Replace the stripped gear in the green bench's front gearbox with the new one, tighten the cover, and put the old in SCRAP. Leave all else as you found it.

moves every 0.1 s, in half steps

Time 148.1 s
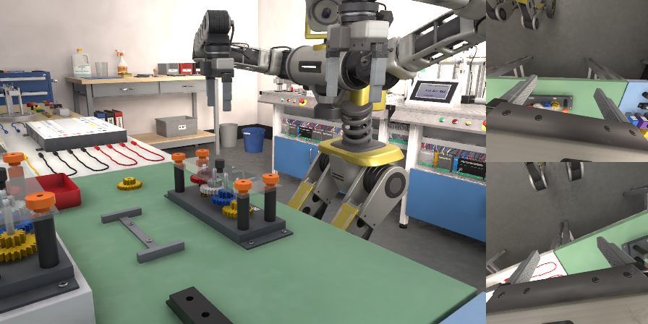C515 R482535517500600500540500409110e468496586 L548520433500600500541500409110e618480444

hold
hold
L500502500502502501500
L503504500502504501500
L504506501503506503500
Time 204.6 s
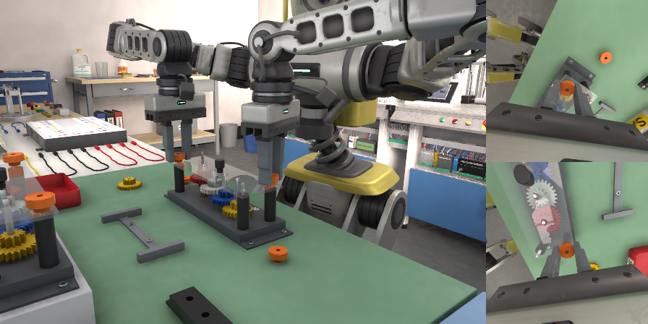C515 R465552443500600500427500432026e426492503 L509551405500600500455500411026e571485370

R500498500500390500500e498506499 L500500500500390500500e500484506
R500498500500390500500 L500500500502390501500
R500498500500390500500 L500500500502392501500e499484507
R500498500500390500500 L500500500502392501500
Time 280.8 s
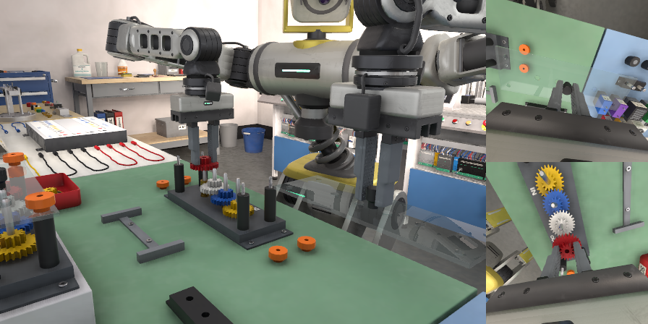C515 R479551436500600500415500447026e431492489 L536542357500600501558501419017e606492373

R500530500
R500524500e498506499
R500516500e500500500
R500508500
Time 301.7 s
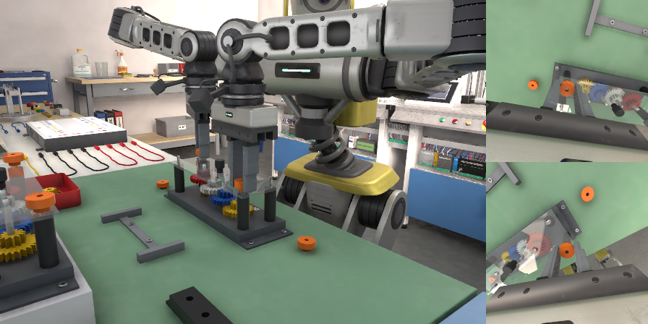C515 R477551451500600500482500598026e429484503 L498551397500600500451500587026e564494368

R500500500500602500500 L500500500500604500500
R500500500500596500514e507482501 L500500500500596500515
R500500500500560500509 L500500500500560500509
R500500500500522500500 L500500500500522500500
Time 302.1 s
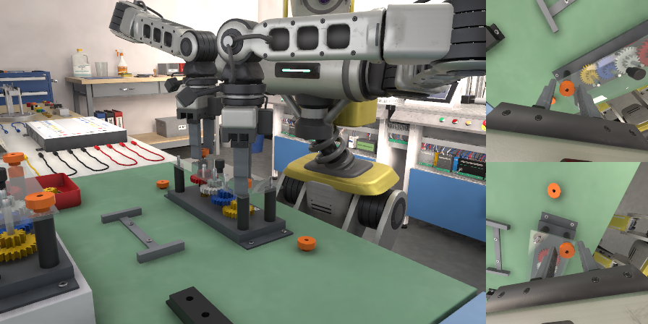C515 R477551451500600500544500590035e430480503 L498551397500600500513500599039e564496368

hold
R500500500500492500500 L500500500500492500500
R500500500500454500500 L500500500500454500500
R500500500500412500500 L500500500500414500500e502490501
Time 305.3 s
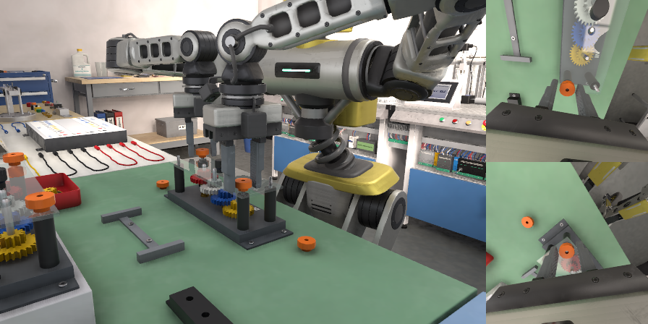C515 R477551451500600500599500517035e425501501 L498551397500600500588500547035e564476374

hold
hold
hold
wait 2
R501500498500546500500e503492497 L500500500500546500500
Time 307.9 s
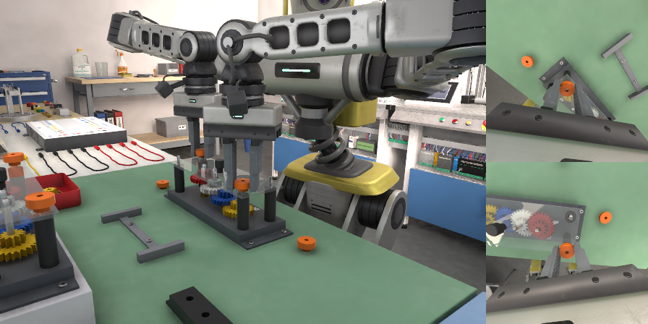C515 R477552451500600500425500566026e428486503 L498552397500600501408500540026e564493369

R500500500500610500500 L500500500499610502500
R500500500500610500500 L500500500499610502500
R500500500500610500500 L500500500500610500500e503508497
R500500500500610500500 L500500500500610500500
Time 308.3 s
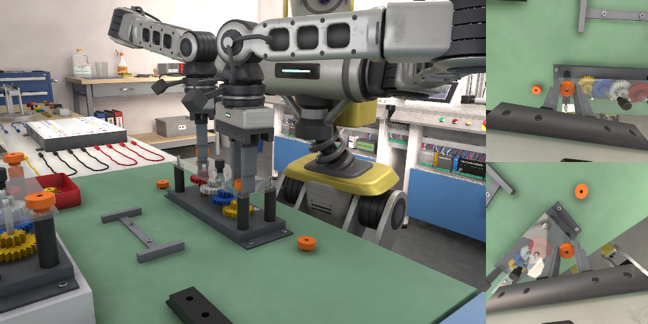C515 R477552451500600500497500600026e429483503 L498552397500600500467500594026e564495368

R500500500500602500515e508478499 L500500500500602500515
R500500500500564500509 L500500500500564500509
L500500500500524500500
R500500500500504500500
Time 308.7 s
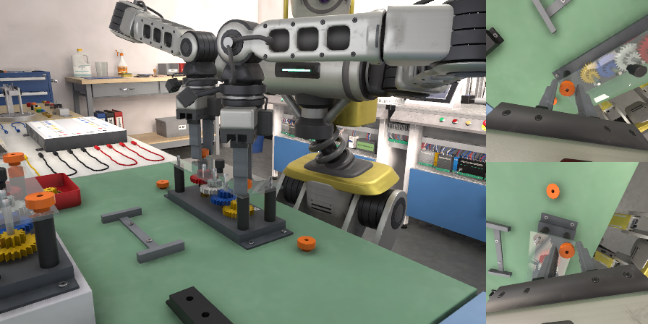C515 R477552451500600500544500590035e430480503 L498552397500600500516500599035e564496368

R500500500500492500500 L500500500500492500500
R500500500500454500500 L500500500500452500500
R500500500500414500500 L500500500500412500500e500486503
R500500500500394500500 L500500500502394501500
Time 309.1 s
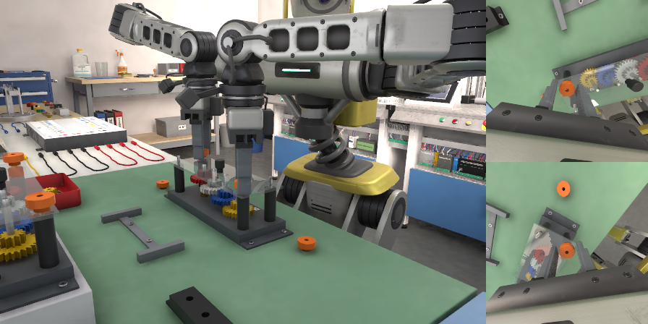C515 R477552451500600500513500599035e429482503 L498552397500600500482500598035e564495368

R500500500500390500500 L500498500500390500500
R501500498500390500500 L500500500500388500500e502490501
R500500500500392500500 L500500500500388500500
R500500500500392500500e497512497 L500500500500390500500
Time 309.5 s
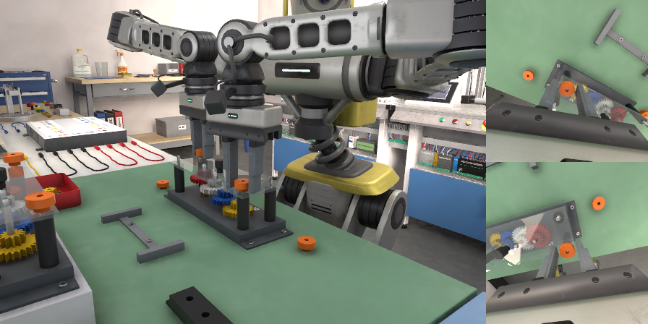C515 R477552451500600500437500577035e428487502 L498552397500600500415500553035e564493368

R500500500500390500500 L500500500500390500500
R500500500500390500500 L500500500500390500500e503484503
R500502500500390500500 L500500500502390501500
R500500500500390500500e497508500 L499500502502390501500
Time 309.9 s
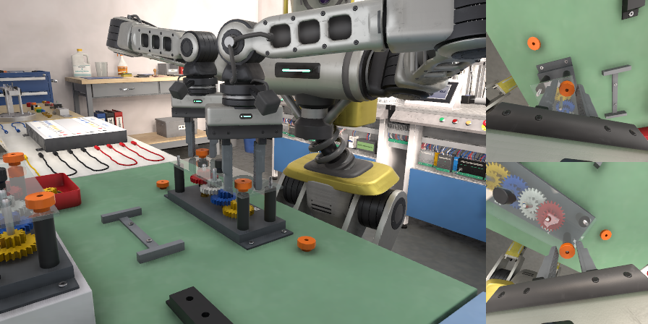C515 R477552451500600501401500517035e427490502 L498552397500600500401500484035e565490369

R500500500500392500500 L500500500501388498500
R500500500500392500500 L500500500501388498500e498482506
R500500500500390500500 L500500500500390500500
R500500500500390500500 L500500500500390500500
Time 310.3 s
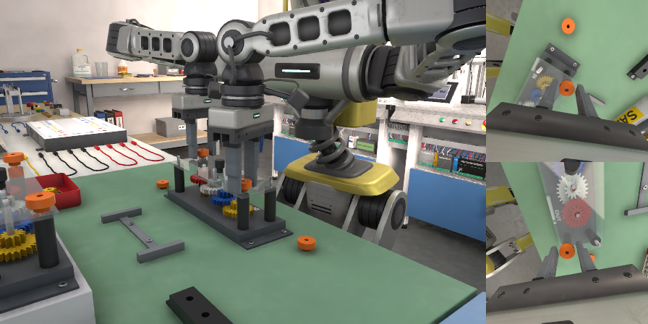C515 R477552451500600500427500432035e426492502 L498552397500600500454500411035e564487370

R500500500500390500500 L500500500500390500500e500486503
R500500500501392498500 L500500500500390500500
R500500500500392500500e499508502 L500500500502390501500e500482506
R500502500500390500500 L500500500502388501500
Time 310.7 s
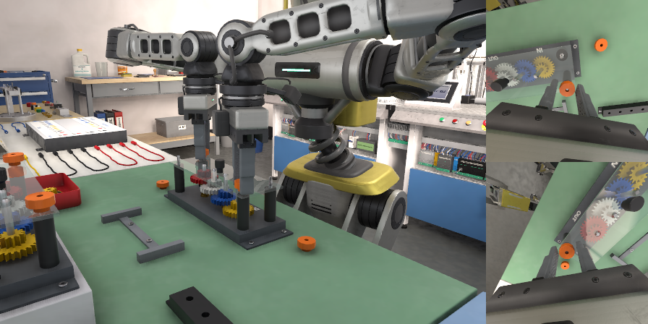C515 R477552451500600500489500401035e426495501 L498552397500600500524500403035e564484371

R500500500500390500500 L500498500500388500500
R500500500500392500500 L500500500501390498500e498484506
R500500500500392500500 L500500500500390500500
R500500500500390500500e499504502 L500500500500390500500
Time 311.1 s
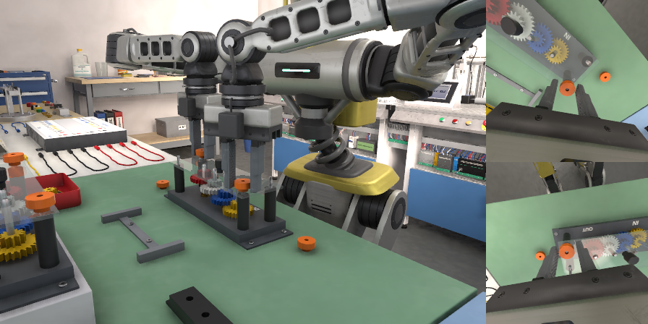C515 R477552451500600500573500431035e425498501 L498552397500600500592500462035e564481372

R500500500500390500500 L500500500502390501500e501480508
R500500500500390500500 L500500500502388501500
R500500500500398500500 L502500501500396500500
R500500500500436500500 L500500500500436500500
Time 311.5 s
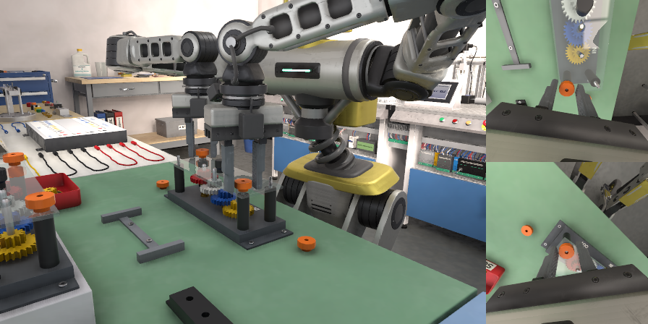C515 R477552451500600500600500505035e425500501 L498552397500600500591500541035e564477374

L500498500500478500500
L500500500
R500500500500500500465 L500500500500500500465
hold
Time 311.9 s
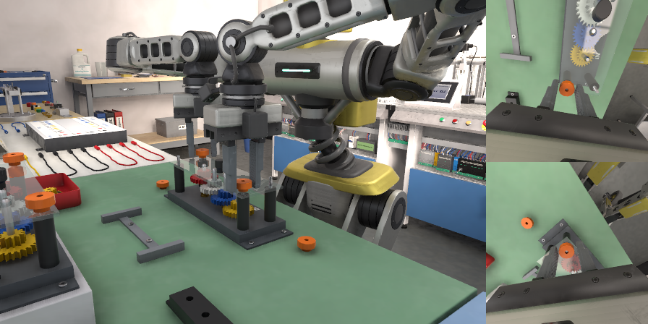C515 R477552451500600500599500515029e425500501 L498552397500600500587500550026e564477374

hold
hold
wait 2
R500500500500542500500 L500500500500544500500e501502498
R500500500500584500500 L500500500500586500500
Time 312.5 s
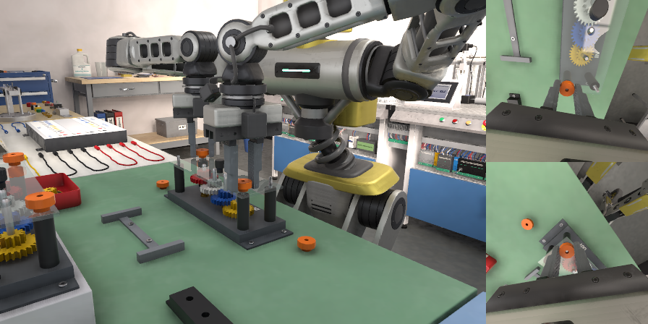C515 R477552451500600500600500503026e425500501 L498552397500600500592500538026e564477374

R500500500500600500500 L500500500500600500500
R502500501500602500500 L500500500500602500500e501516493
R502500501501602498500 L500500500500604500500
R502500501501602498500e503486500 L500500500500604500500
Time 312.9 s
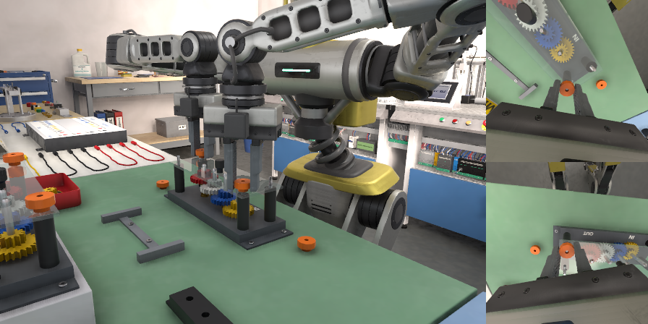C515 R477552451500600500575500434026e425498501 L498552397500600501593500464026e564481372

R502500501500602500500 L500500500499602502500
R503500500500602500500 L500500500499602502500
R503500500500602500500e502488501 L500500500499604502500e500512497
R503500500500600500500 L500500500500604500500
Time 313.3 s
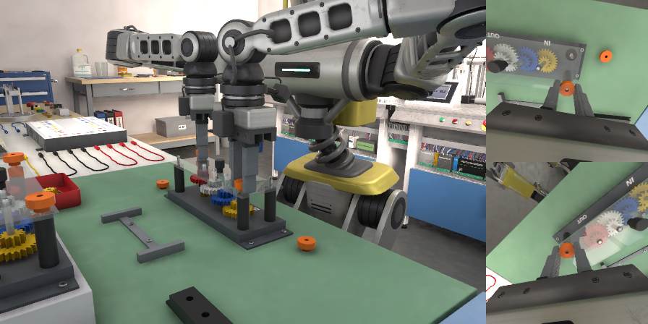C515 R477552451500600500508500400026e426495502 L498552397500600501542501409026e565484371

R503500500500600500500 L500500500500602500500
R503500500500602500500e502486501 L500500500499602502500e497512497
R501500498500602500500 L500500500499602502500
R501500498500602500500 L500500500499604502500
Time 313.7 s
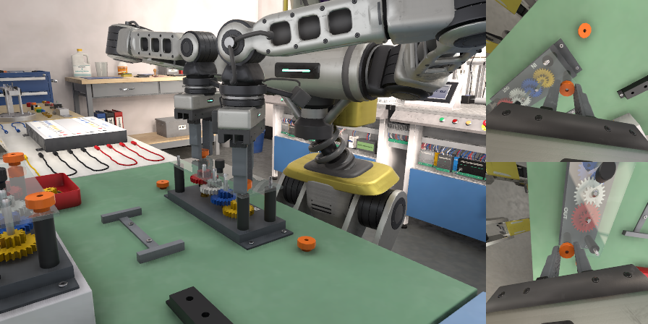C515 R477552451500600500437500422026e426493502 L498552397500600501467501406026e565487370

R501500498500602500500 L500500500499604502500e500510497
R501500498500602500500 L500500500499602502500
R501500498500602500500e503482503 L500500500499602502500
R501500498500602500500 L500500500499604502500
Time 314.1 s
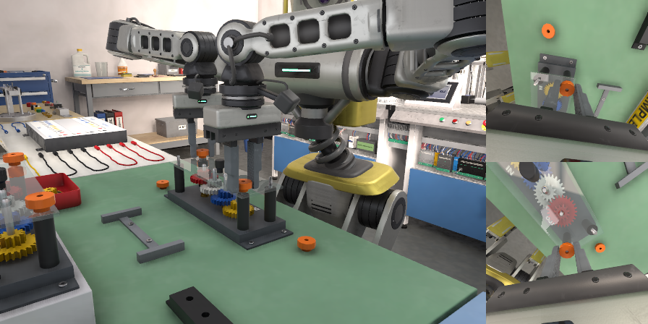C515 R477552451500600500401500487026e427490502 L498552397500600501411501455026e564490369

R501500498500602500500 L500500500499604502500e498508499
R501500498500602500500 L500500500499602502500
R501500498500600500500 L500500500499602502500
R501500498500600500500 L500500500499604502500e501508498
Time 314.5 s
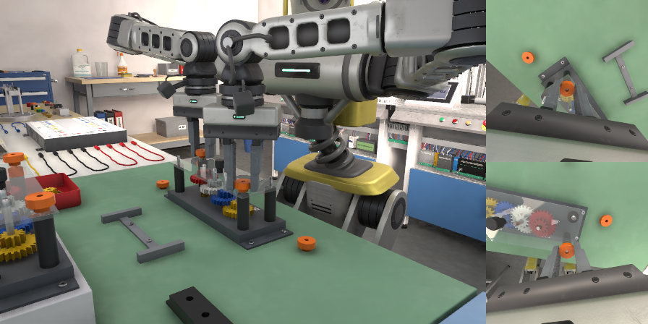C515 R477552451500600500414500551026e427488502 L498552397501600501402500520026e564493369

R500500500500602500500 L500500500499604502500
R500500500500602500500e506480502 L500500500500602500500
R500500500500602500500 L500500500500602500500
R500500500500602500500 L500500500500604500500e501506498
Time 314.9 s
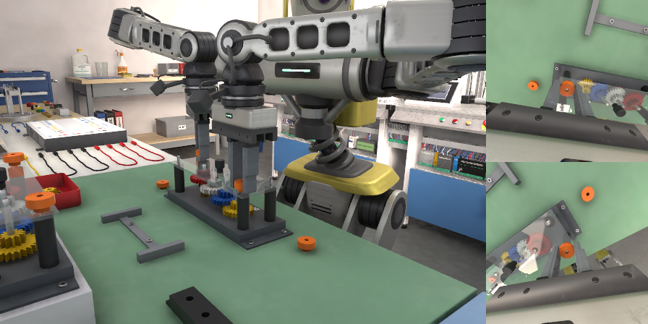C515 R477552451500600500482500598026e428484503 L498552397500600500452500588026e564495368

R500500500500602500500 L500500500500604500500
R500500500500594500514 L500500500500596500514
R500500500500560500509 L500500500500560500509
hold
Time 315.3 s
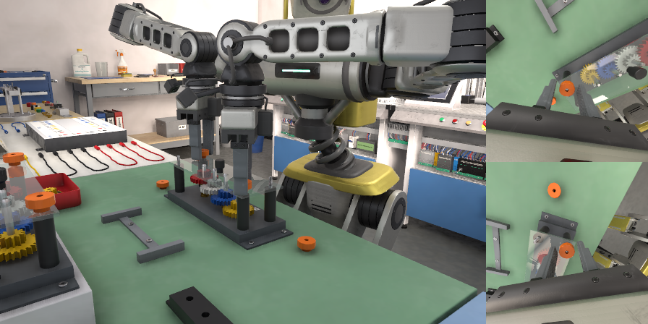C515 R477552451501600500543500590040e429482503 L498552397500600500515500599036e564496368

hold
R500500500500492500500 L500500500500492500500
R500500500500456500500 L500500500500454500500e502490501
R500500500500414500500e497508497 L500500500500414500500
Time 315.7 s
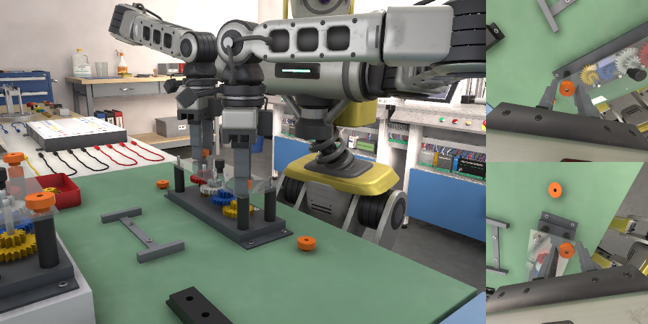C515 R477552451501600500532500595035e429482503 L498552397500600500502500600035e564496368

R500500500500396500500 L500500500502396501500
R500500500500392500500 L500500500502392501500
R500500500500392500500 L500502500500390500500e502492501
R498500499499392502500 L500500500500390500500
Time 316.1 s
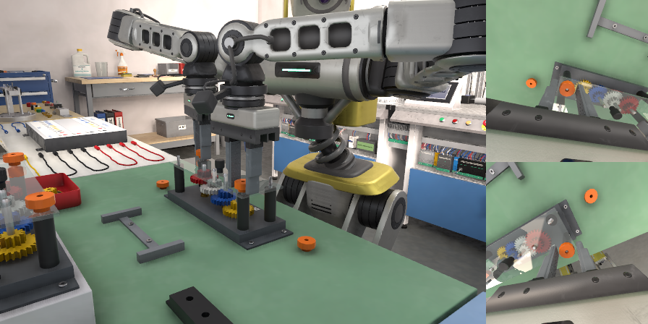C515 R477552451500600500464500593035e428486503 L498552397500600501437499578035e564494368

R500500500500392500500e497512500 L500500500500392500500e499486502
R500500500500392500500 L500500500501392498500
R500500500500392500500 L500500500501392498500
R500502500500392500500 L500500500500392500500e500486503
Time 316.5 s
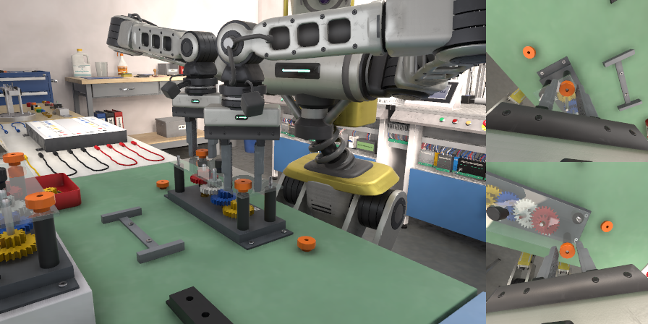C515 R477552451500600500404500529035e427489502 L498552397500600501400500498035e564492369

R500500500500392500500 L500498500500390500500
R500500500500392500500e497510500 L500498500500390500500
R500500500500392500500 L500500500500392500500
R500500500500392500500 L500500500500392500500e502484504
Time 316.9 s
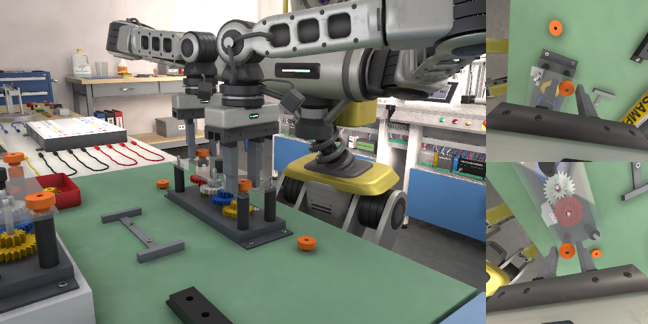C515 R477552451500600500413500451035e426492502 L498552397500600500433500426035e564489369

R500500500500392500500 L500500500502392501500
R500500500500392500500 L500500500502390501500
R500500500501392498500e498508499 L502502501501390498500e499484504
R500500500500392500500 L500500500500392500500
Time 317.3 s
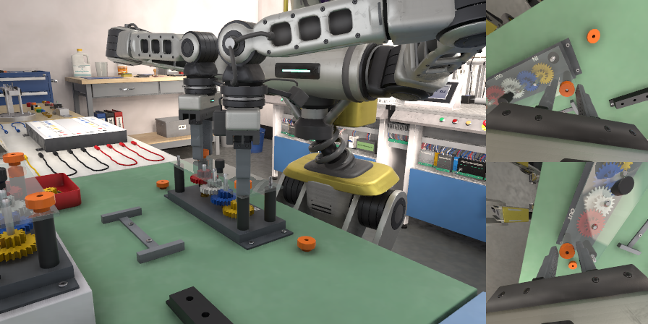C515 R477552451500600500466500406035e426495502 L498552397500600501498501400035e564486370

R500500500500392500500 L500498500500392500500
R500502500500392500500 L500500500500392500500e498486506
R500500500500392500500 L498500499500390500500
R500500500500392500500e498508499 L500500500502390501500e498480509
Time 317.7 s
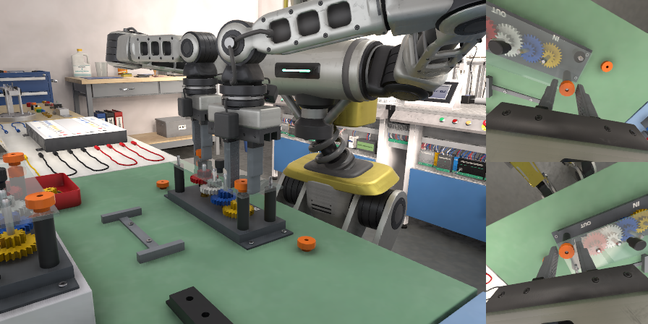C515 R477552451500600500553500415035e425498501 L498552397500600500578500438035e564483371

R500500500500392500500 L500500500502392501500
R500500500500400500500 L502500501500400500500
R500500500500438500500 L500500500500436500500
R500500500500478500500
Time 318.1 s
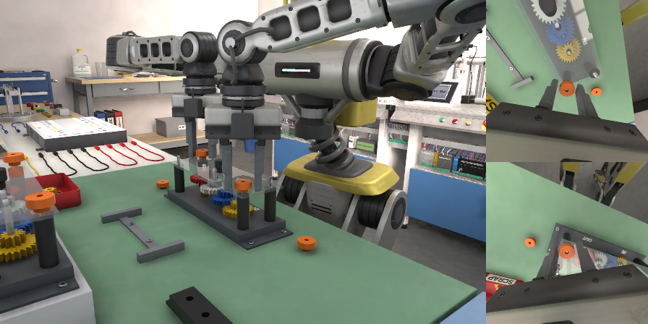C515 R477552451500600500594500467035e425499501 L498552397500600500600500500035e564480373

R500500500500496500500
R500500500500500500465 L500500500500500500465
hold
hold
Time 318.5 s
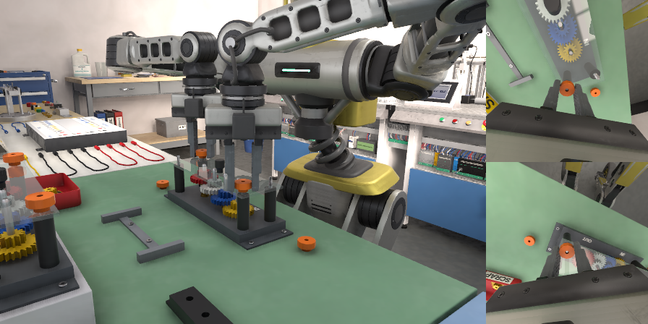C515 R477552451500600500595500468026e425500501 L498552397500600500600500502026e564480373

hold
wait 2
R500500500500544500500 L500500500500544500500e500502500
R500500500500590500500e503488500 L500500500500588500500
R500500500500606500500 L500500500500604500500
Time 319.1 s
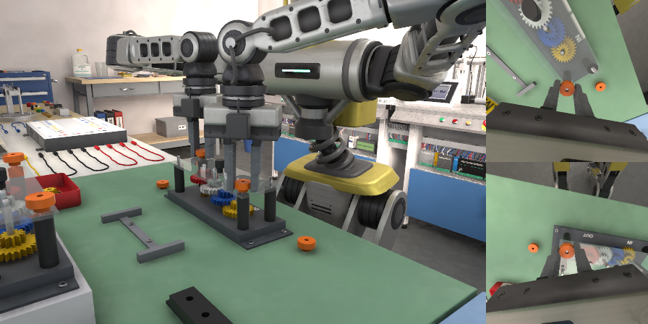C515 R477552451500600500580500440026e425498501 L498552397500600500595500470026e564481372

R500500500500606500500 L500500500500604500500
R500500500500606500500e504486498 L500500500500604500500
R500500500500608500500 L500500500500604500500
R500500500500608500500 L500500500500604500500e500510497
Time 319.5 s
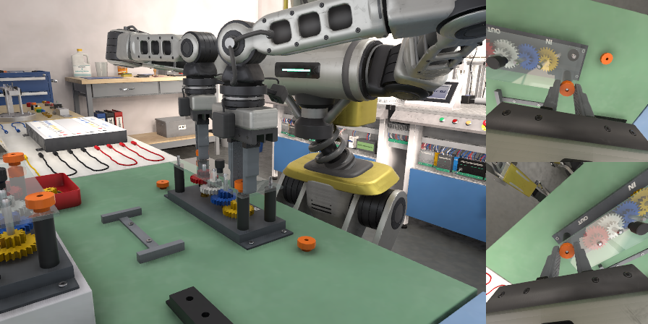C515 R477552451500600500513500401026e426496502 L498552397500600501547501412026e564485371

R500500500500608500500 L500500500499604502500
R500500500500608500500e504482501 L500500500499604502500
R500500500500608500500 L500500500497604500500
R500500500500606500500 L500500500497606500500e500508497
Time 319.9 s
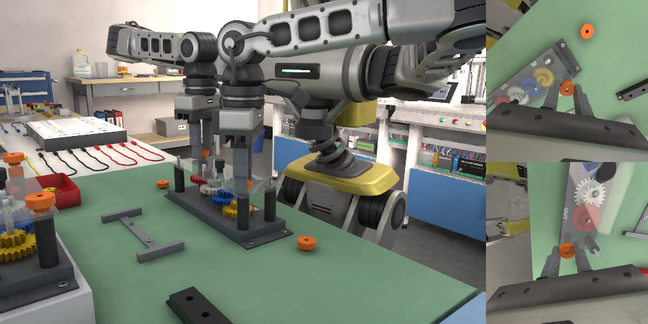C515 R477552451500600500437500422026e426493502 L498552397500600501472501404026e565488370

R500500500500606500500 L500500500499606502500
R500500500500608500500 L500500500499604502500
R500500500500608500500 L500500500499604502500e500510497
R500500500500608500500 L500500500499604502500
